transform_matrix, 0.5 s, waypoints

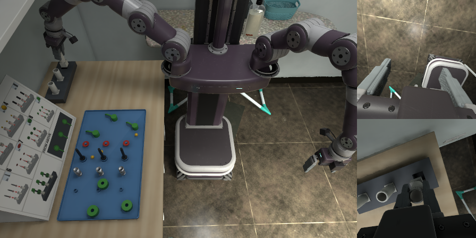R -49 -744 912, -3 -25 -97, -99 14 0, 25. L 450 371 778, 0 0 -100, 0 -100 0, 94. Base. Camera 839 -182 1633, -59 0 -81, -1 100 1
right matrix: -0.131 -0.991 -0.035 -0.049 -0.959 0.135 -0.248 -0.744 0.251 0.001 -0.968 0.912; gripper: 0.025
left matrix: 1.000 0.000 -0.002 0.450 0.000 -1.000 0.000 0.371 -0.002 0.000 -1.000 0.778; gripper: 0.094
base: 0.000 0.000 0.000

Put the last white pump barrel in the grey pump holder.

right matrix: -0.124 -0.992 -0.034 -0.054 -0.958 0.129 -0.256 -0.751 0.259 0.001 -0.966 0.907; gripper: 0.020
left matrix: 1.000 0.000 -0.001 0.450 0.000 -1.000 -0.001 0.371 -0.001 0.001 -1.000 0.778
